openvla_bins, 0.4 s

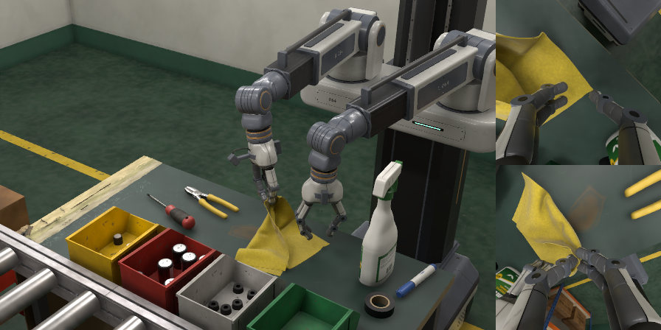R 52 76 1659, 16 92 37, -36 -30 89, 0, tips 0 -9 146, 12 4 147, -12 4 148. L 168 156 1626, -1 87 50, 100 0 3, 32, tips 0 25 146, 12 -24 146, -12 -24 146. Camera 990, 0 -86 -50

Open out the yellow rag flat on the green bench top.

128 128 128 128 128 128 0 128 128 128 128 128 128 128 128 128 127 141 138 128 128 128 65 128 128 128 128 128 128 128 128 128
